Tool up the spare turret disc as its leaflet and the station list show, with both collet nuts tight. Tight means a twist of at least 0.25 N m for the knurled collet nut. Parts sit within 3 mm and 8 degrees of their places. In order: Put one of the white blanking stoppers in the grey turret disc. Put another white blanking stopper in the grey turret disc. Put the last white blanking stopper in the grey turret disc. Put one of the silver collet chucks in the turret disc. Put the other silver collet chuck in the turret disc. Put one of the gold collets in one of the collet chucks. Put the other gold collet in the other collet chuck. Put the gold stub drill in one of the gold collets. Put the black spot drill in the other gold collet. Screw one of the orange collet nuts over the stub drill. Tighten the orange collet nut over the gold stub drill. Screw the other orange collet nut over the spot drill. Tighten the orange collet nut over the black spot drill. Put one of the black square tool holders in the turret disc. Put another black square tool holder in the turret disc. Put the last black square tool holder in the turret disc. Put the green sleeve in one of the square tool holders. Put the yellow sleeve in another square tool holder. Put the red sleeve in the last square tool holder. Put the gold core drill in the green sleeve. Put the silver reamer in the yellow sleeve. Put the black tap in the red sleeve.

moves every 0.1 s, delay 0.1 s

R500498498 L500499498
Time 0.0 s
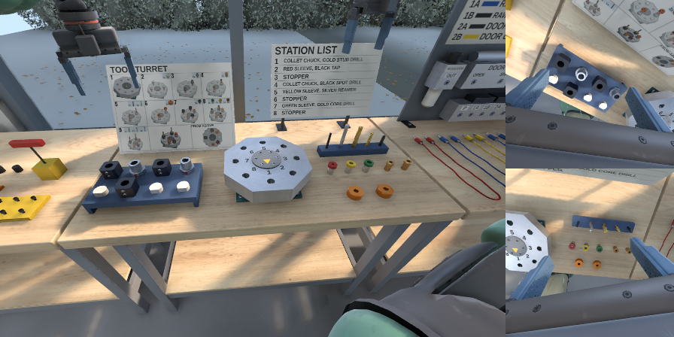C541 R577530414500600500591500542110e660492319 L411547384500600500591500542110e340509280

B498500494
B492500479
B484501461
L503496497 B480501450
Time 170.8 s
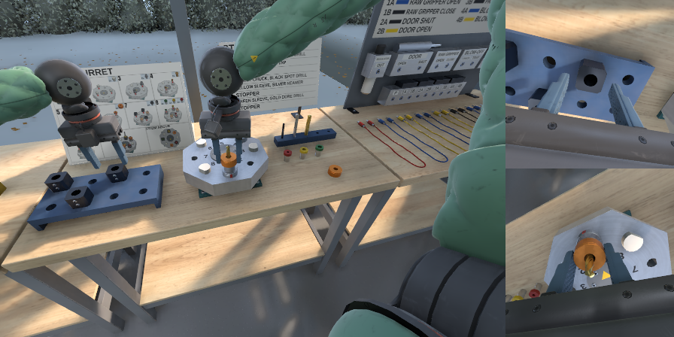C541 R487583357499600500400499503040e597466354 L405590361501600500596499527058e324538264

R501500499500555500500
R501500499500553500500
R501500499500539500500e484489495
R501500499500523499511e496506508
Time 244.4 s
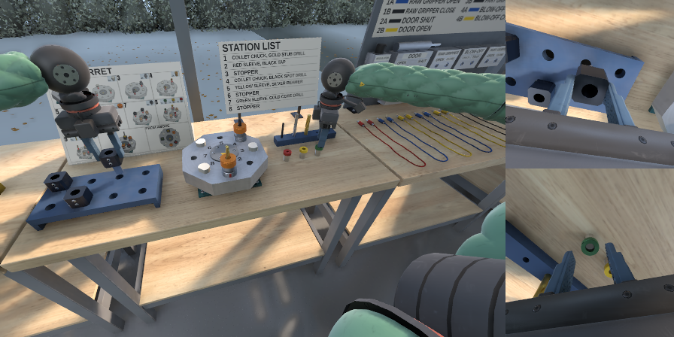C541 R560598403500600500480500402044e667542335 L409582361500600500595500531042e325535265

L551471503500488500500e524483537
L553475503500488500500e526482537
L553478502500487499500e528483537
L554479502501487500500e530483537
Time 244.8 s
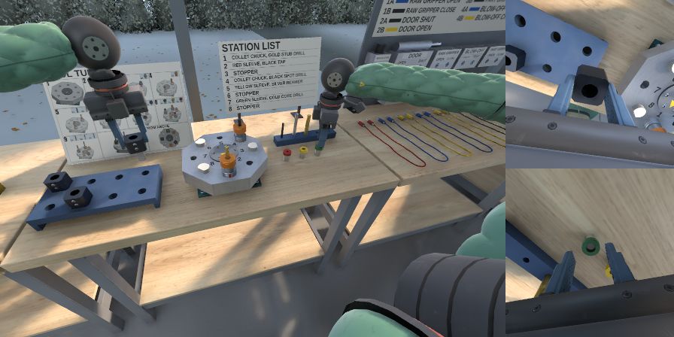C541 R560598402500600500480500402044e667542334 L429572363500600500589500546042e333527278

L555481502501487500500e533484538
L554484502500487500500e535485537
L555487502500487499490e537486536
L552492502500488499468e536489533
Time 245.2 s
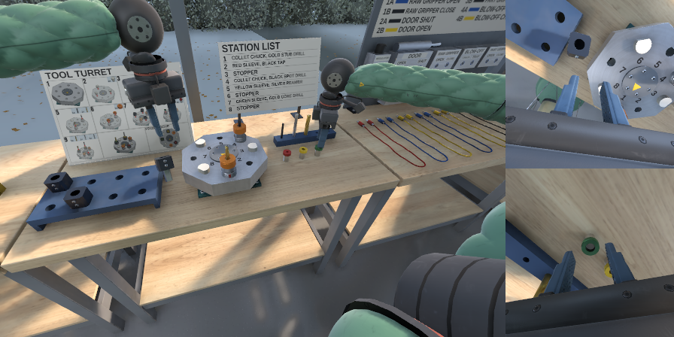C541 R560598402500600500480500402044e667542335 L452565364499600500578500562032e346519292

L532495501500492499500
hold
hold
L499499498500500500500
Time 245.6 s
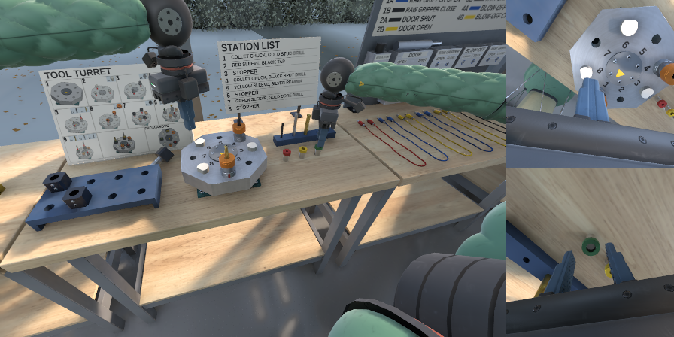C541 R560598402500600500480500402044e666541335 L463563365500600500572500569000e354515300

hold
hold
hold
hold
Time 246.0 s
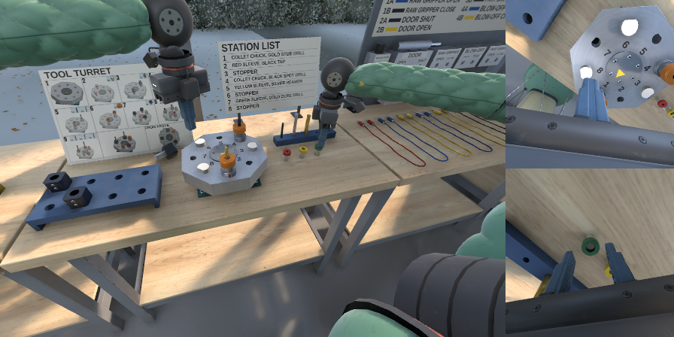C541 R560598402500600500480500402044e666542335 L463563365500600500572500570000e355515300

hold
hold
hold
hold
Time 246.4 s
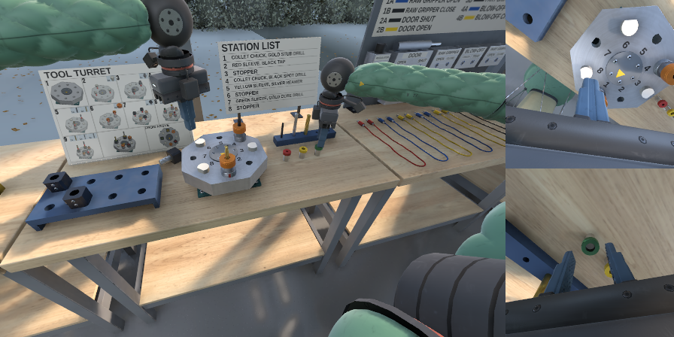C541 R560598402500600500480500402044e667541335 L463563365500600500572500569000e355515300

L492503506499509499540
L484508513498519498540
L476513520496528497540
L473515524495533497540
